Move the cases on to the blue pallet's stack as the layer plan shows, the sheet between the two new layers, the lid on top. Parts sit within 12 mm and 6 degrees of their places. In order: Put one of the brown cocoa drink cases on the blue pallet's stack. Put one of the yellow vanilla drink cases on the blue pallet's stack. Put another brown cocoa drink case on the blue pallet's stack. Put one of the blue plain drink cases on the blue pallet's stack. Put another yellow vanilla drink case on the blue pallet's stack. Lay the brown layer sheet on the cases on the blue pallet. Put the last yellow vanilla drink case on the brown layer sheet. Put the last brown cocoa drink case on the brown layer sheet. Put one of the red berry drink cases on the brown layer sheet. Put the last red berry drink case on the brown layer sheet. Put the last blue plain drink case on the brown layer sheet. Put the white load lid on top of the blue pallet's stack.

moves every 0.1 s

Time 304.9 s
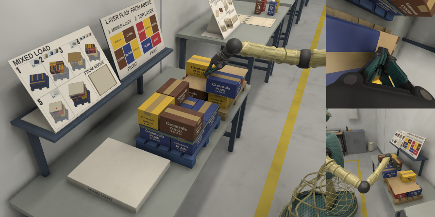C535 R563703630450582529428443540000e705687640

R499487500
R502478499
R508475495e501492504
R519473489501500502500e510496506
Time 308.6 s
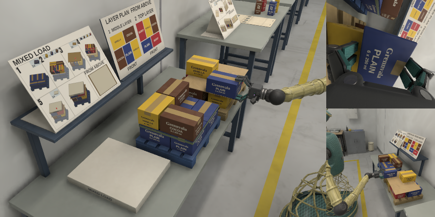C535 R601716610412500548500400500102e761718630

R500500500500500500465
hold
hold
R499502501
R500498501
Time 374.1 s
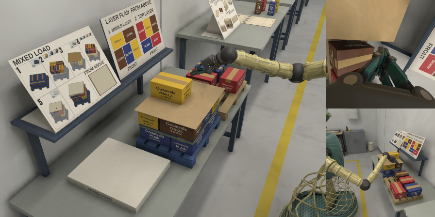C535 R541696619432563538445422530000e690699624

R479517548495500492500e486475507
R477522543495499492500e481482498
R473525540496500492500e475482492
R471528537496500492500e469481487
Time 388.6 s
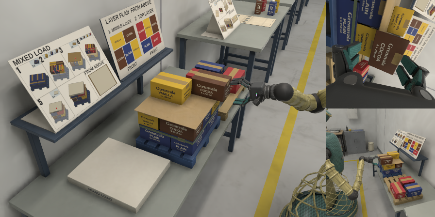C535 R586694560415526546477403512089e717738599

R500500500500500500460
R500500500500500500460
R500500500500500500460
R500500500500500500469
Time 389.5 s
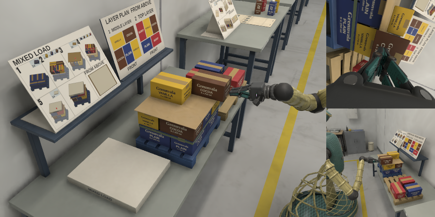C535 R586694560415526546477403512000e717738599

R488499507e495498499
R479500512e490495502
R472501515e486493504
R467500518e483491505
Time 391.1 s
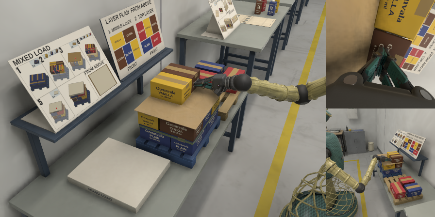C535 R545694582415526546477403512000e695725602

R506498498
R514496498
R520497505499500498500
R522498517498500496500e516500514
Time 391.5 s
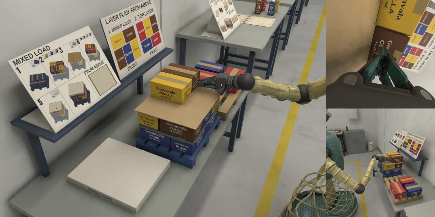C535 R550693583416527546476404513000e698725604

R523500531497500494500e520496520
R524501541496500492500e523492526
R527499547495500492500e526485533
R529498548495500492500e529471546
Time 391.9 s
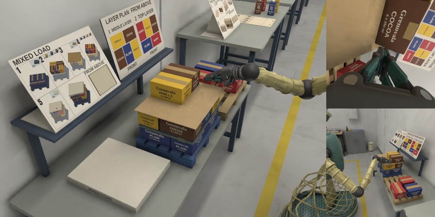C535 R561693599419538544467408518000e708722615

R529497548496500491500e530464549
R528498549496500491500e531458549
R526501549495500491500e531463541
R525503549495500491500e531463537
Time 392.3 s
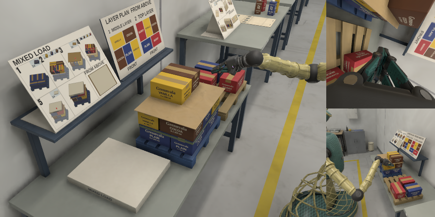C535 R573693620424550542456414524000e722706635

R523507549495500491500e531462533
R523509550495500491500e530469526
R523513549495500491500e528479518
R522517548495500491500e525485513
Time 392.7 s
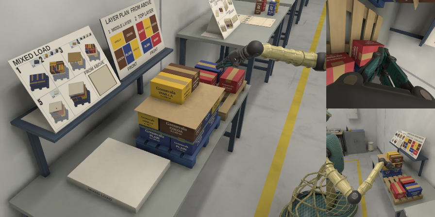C535 R582696638431561538446421529000e735694646

R519519550495500491500
R515522549495500492500e518474515
R514524549496501492500
R515525549496500491500
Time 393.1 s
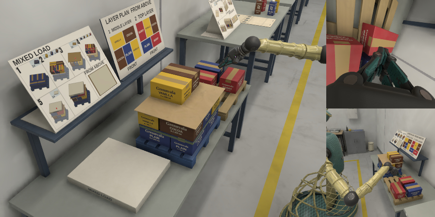C535 R590706662440573533436432535000e743685651

R516525545495500492500e508492504
R516521543496500493500e506494503
R513517531497500494500e503496502
R507510520498500496500e499498501
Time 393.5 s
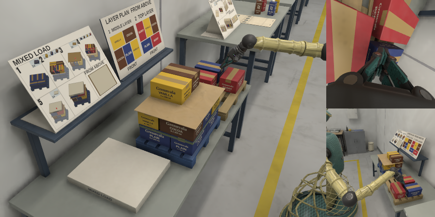C535 R597716680448581528429441539000e746682653

R502505508
hold
hold
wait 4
R499499499
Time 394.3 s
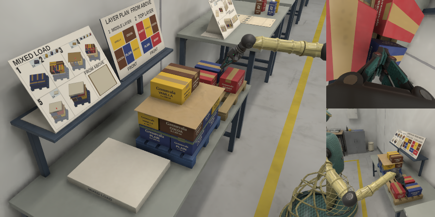C535 R598717682450582528429442540000e745682653

hold
hold
hold
R500506498
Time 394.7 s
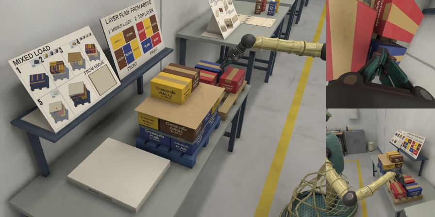C535 R597717682449582528429442540000e745682653

R498513497501500499500
R497518496
R497518496
R501515496
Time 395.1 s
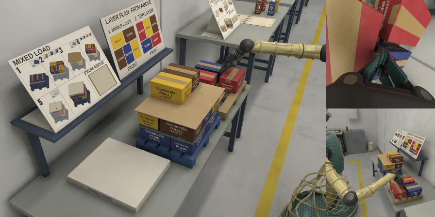C535 R596725680450582528428443539000e744684652

R506510495e507507497
R514506491e515506498
R521505487e522503500
R522505487e522501501
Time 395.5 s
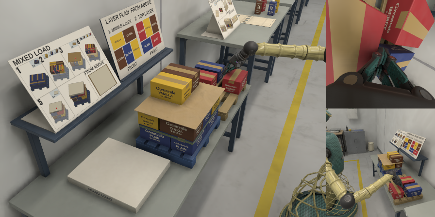C535 R602726677450581529428442539000e750685651

R518505490e518501500
R510505494
hold
hold
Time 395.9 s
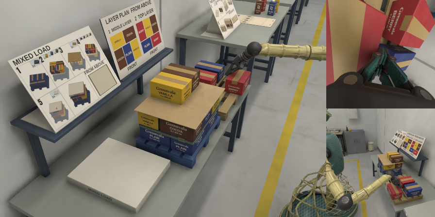C535 R605726675450581529428442539000e754685651

R501497499
R501490500
R503479499501500502500
R507473496503500505500e514495502
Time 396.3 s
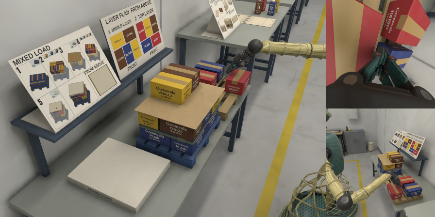C535 R607720675448580529429440538000e755683652

R518474491505500508500e530498500
R528478486506500512540e546498498
R536478483507500515540
R540480479508500515540e561484497
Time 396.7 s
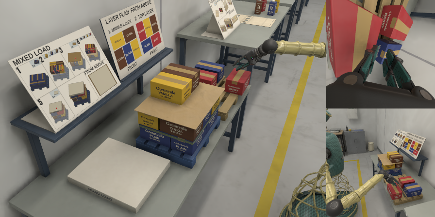C535 R619710668435567537442425532038e773681652

R541485477509500515540e561483494
R540492476508500515540e558491488
R534503479508499515540e549498485
R526512484508499515533e539498487
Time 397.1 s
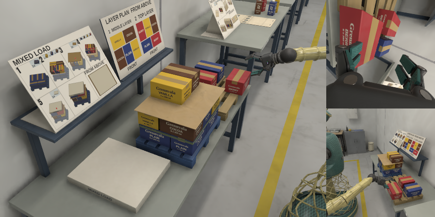C535 R635708659423546544459411522098e797677647

R517522489508500515500e526503488
R511528492507500514500e517511488
R507534495507499514500e510519487
R503535497507499514500e506531483
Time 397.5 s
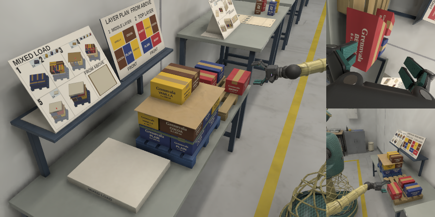C535 R639720657415524547479403512112e805681642

R501538498508500514500
R500540498508500513500
R500538498506500512500
R499529499504500509500e495529484
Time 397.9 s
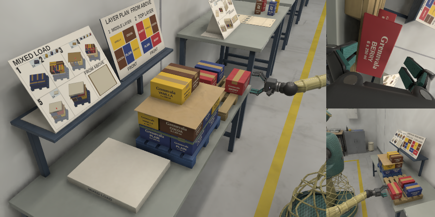C535 R639736656413504548496400502112e806699632

R499518500503501505500e494512495
R499507501502501502500e496502500
Re499500500
hold
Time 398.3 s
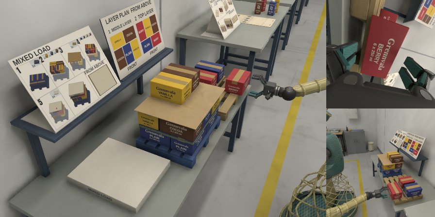C535 R639739656413500549499400500112e804702631

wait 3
R500499500
hold
hold
R496500504500499501500e496499503
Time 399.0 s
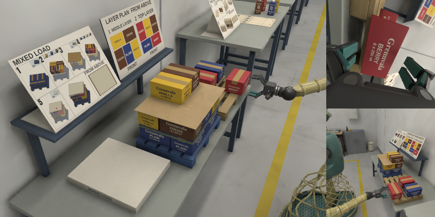C535 R639739656413500549500400500112e804702631

R492501507e492497507
R486501510e485497509
R482502511500499500500e483500507
R483501510e486503504
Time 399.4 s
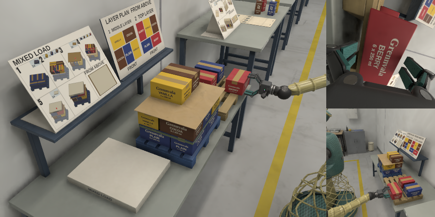C535 R633740661412499547501400500112e798701634

R489500507
R495498504
hold
hold
R500500499499500500460
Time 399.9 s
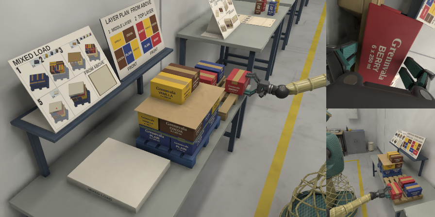C535 R631740663412499548501400500112e796702635

R500500500499500500460
R500500500500500500460
R500500500501500500471
hold
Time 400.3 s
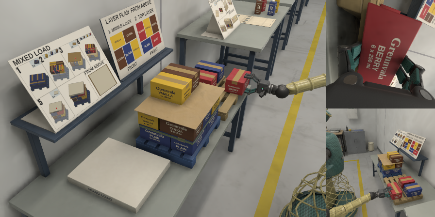C535 R631739663412499548501400500092e796702635

hold
R499501499
R499497500
R499493500
R499485500
R499479500
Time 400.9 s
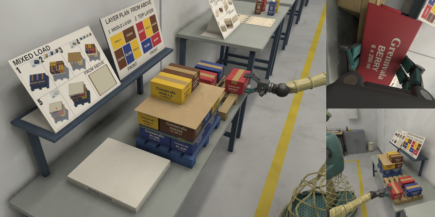C535 R631737663412503548497400502092e796700636

R500477500
R500479499
R500486498
hold
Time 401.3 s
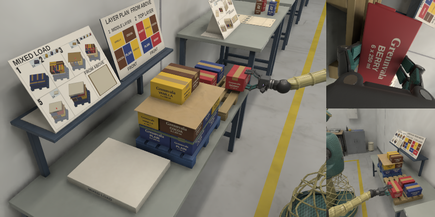C535 R631732663412502547498400501092e797696638

hold
R499495500501500503500
R499495500502500504500
R498493497
R497490492e499506497
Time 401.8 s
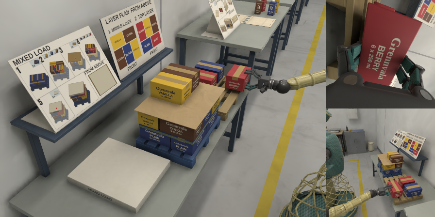C535 R631732663412501547499400501092e797696638

R492481484e496504499
R486471474e491503502
R481464467e485503503
R478461463e481505503
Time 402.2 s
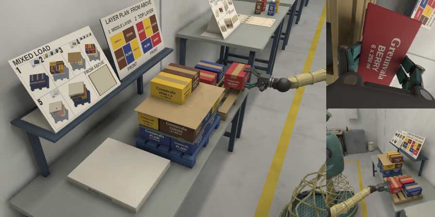C535 R626723653412502548498400501092e793696639

R478459462e479505504
R479457462e477506504
R479456462e474507503
R479458463e471507503
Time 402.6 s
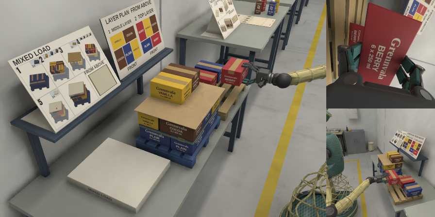C535 R617707637412502548498400501092e783697642

R478459464e468508502
R477459465e463509500
R476462462501500504500e460511499
R477467458e457513496
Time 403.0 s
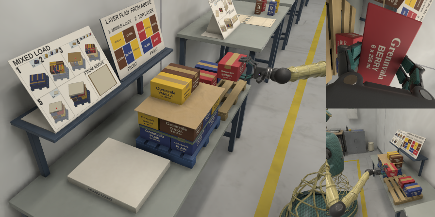C535 R607691622413502549499400501092e767699643

R477471454e454516493
R475473454e450517490
R474479453e449518485
R474486452e450519481
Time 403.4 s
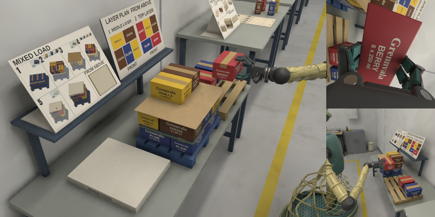C535 R596682603413501549499400501092e745706640

R474494451e452521477
R473499451e452521473
R470502452501499504500e453519471
R469506452e455518468
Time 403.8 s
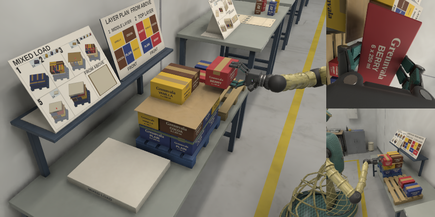C535 R584682583413500549500400501092e723714629

R471507453e459517468
R476506454e464515469
R483504462e472511474
R489503474e483506483
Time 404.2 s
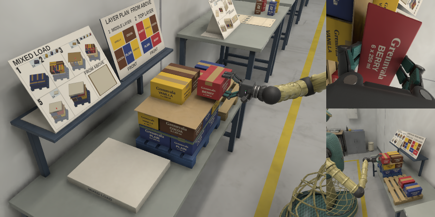C535 R573686564413500549500400501092e707721615

R494501488e492503491
R498498496
R500496500502500503500
hold
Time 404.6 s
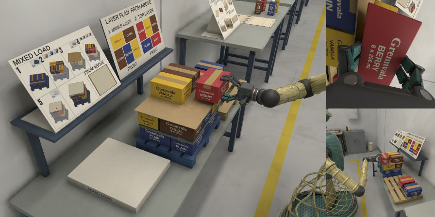C535 R571687561412500548500400501092e704721613

hold
hold
hold
R502495499
hold
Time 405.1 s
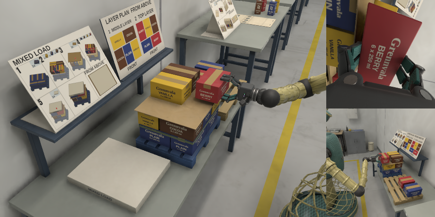C535 R571687561412500548500400501092e704721613

hold
R501496500
hold
R501497499502500504500
R501501498
R501506498
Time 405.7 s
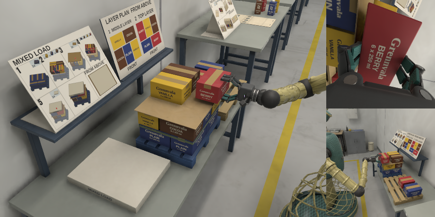C535 R571688561412499548501400500092e705722613

R501508498
R501507499
R501505499
R501502499
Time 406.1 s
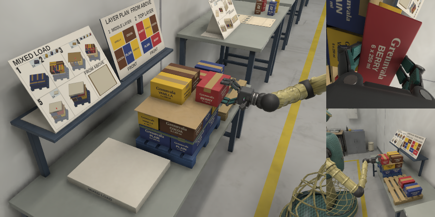C535 R572693560412499548501400500092e706723613

R501499498
R501501498500500500520
hold
hold
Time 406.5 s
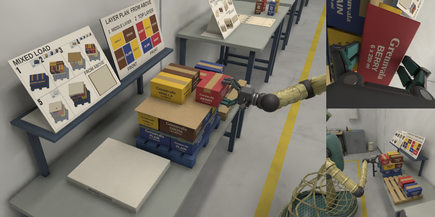C535 R572692560412499548501400500112e706723613

hold
hold
R500501500
hold
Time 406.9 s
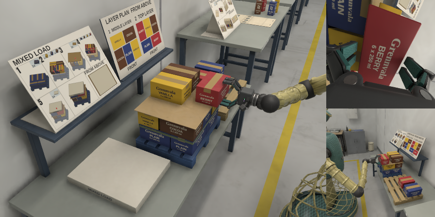C535 R572693560412498548502400500112e707723613

hold
hold
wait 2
R499501500
hold
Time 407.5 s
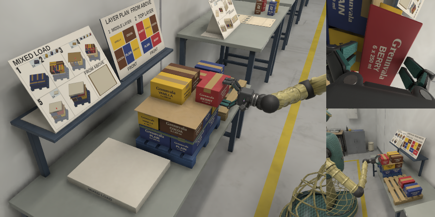C535 R572693560413498548502400500112e707723613

hold
hold
R506499496e503504497
R512498493e506506496
R517498490499500498500
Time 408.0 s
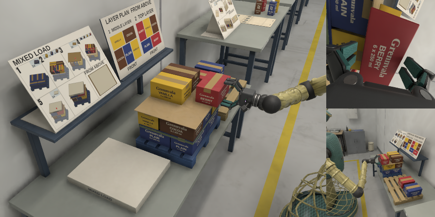C535 R574693559412499548502400500112e708724612

R518498490497500495500
R513500492495500490500
R507501495493500486500
R504502496493500486500e490500493
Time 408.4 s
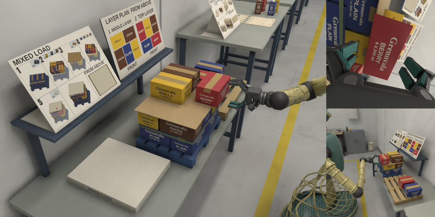C535 R580693555413514547488401507112e707724611

R503502497494500488500
hold
R500499499499500498500
R500500499
